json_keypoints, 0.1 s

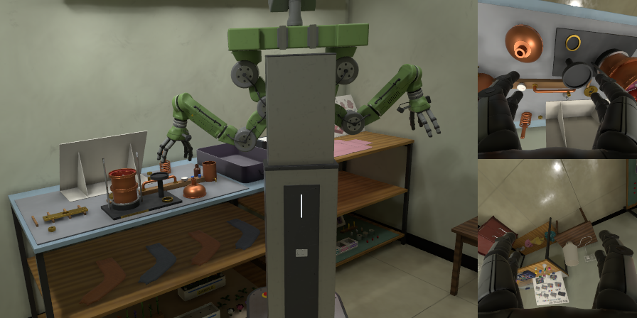R 104 -569 1068, 3 -34 -94, 100 8 0, 126, tips 18 -74 147, 18 74 147, -18 74 147, -18 -74 147. L 120 523 975, 8 23 -97, -63 76 13, 120, tips 18 68 147, 18 -68 147, -18 -68 147, -18 68 147. Base. Camera -1695 206 1454, 96 2 -26, 1 -100 -4
{"right": {"points": [100.5, -528.2, 1181.1, 31.3, -574.9, 1068.2, 176.9, -562.9, 1068.4], "thumb": [18.4, -73.9, 146.6], "index": [18.4, 73.7, 146.7], "middle": [-18.4, 73.7, 146.7], "ring": [-18.4, -73.7, 146.7]}, "left": {"points": [110.8, 495.0, 1091.1, 75.9, 575.9, 983.8, 164.5, 469.3, 965.7], "thumb": [18.0, 67.9, 146.7], "index": [18.4, -67.9, 146.6], "middle": [-18.4, -68.0, 146.8], "ring": [-18.4, 67.9, 146.7]}, "base": [0.0, 0.0, 0.000]}

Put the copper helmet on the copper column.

{"right": {"points": [100.7, -527.9, 1181.3, 31.3, -574.6, 1068.4, 176.9, -562.6, 1068.5], "thumb": [18.4, -73.8, 146.7], "index": [18.4, 73.6, 146.7], "middle": [-18.4, 73.6, 146.7], "ring": [-18.4, -73.6, 146.7]}, "left": {"points": [128.1, 463.3, 1048.2, 108.1, 538.5, 933.1, 171.3, 413.6, 925.8], "thumb": [18.1, 68.1, 146.7], "index": [18.4, -68.3, 146.4], "middle": [-18.4, -68.5, 146.7], "ring": [-18.4, 68.4, 146.6]}, "base": [0.2, -0.2, 0.000]}
